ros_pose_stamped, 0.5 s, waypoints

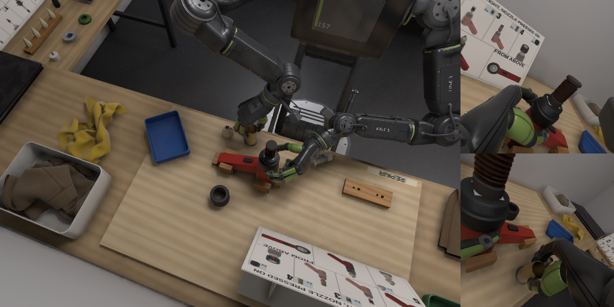R 391 -160 84, 0 0 -100, 64 -77 0, 28, tips 15 24 124, 24 67 126, 5 68 125, -10 43 56, -22 42 51. L 490 -69 130, 25 -90 -34, -96 -27 0, 52, tips 15 -16 124, 24 -82 125, 7 -84 125, -10 -43 56, -22 -42 51. Camera 857 -14 962, -38 -19 -91, -36 93 -4
right_pose: {position: {x: 0.3913, y: -0.1604, z: 0.0836}, orientation: {x: 0.940, y: 0.341, z: 0.000, w: 0.000}}
right_gripper: {position: 0.0284}
right_thumb: {thumb_x: 0.0152, thumb_y: 0.0238, thumb_z: 0.1242}
right_index: {index_x: 0.0239, index_y: 0.0668, index_z: 0.1256}
right_middle: {middle_x: 0.0055, middle_y: 0.0676, middle_z: 0.1249}
right_ring: {ring_x: -0.0101, ring_y: 0.0433, ring_z: 0.0558}
right_little: {little_x: -0.0218, little_y: 0.0418, little_z: 0.0510}
left_pose: {position: {x: 0.4903, y: -0.0685, z: 0.1298}, orientation: {x: 0.654, y: -0.494, z: 0.455, w: 0.347}}
left_gripper: {position: 0.0523}
left_thumb: {thumb_x: 0.0154, thumb_y: -0.0158, thumb_z: 0.1244}
left_index: {index_x: 0.0236, index_y: -0.0822, index_z: 0.1251}
left_middle: {middle_x: 0.0065, middle_y: -0.0840, middle_z: 0.1253}
left_ring: {ring_x: -0.0102, ring_y: -0.0426, ring_z: 0.0561}
left_little: {little_x: -0.0220, little_y: -0.0416, little_z: 0.0506}

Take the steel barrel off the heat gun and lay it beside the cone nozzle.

right_pose: {position: {x: 0.3910, y: -0.1602, z: 0.0797}, orientation: {x: 0.940, y: 0.342, z: 0.000, w: 0.000}}
right_gripper: {position: 0.0143}
right_thumb: {thumb_x: 0.0152, thumb_y: 0.0283, thumb_z: 0.1232}
right_index: {index_x: 0.0234, index_y: 0.0638, index_z: 0.1251}
right_middle: {middle_x: 0.0055, middle_y: 0.0651, middle_z: 0.1244}
right_ring: {ring_x: -0.0101, ring_y: 0.0430, ring_z: 0.0557}
right_little: {little_x: -0.0214, little_y: 0.0417, little_z: 0.0512}
left_pose: {position: {x: 0.4901, y: -0.0687, z: 0.1294}, orientation: {x: 0.654, y: -0.494, z: 0.456, w: 0.347}}
left_gripper: {position: 0.0376}
left_thumb: {thumb_x: 0.0148, thumb_y: -0.0359, thumb_z: 0.1205}
left_index: {index_x: 0.0222, index_y: -0.0712, index_z: 0.1237}
left_middle: {middle_x: 0.0062, middle_y: -0.0747, middle_z: 0.1242}
left_ring: {ring_x: -0.0106, ring_y: -0.0421, ring_z: 0.0560}
left_little: {little_x: -0.0213, little_y: -0.0408, little_z: 0.0510}
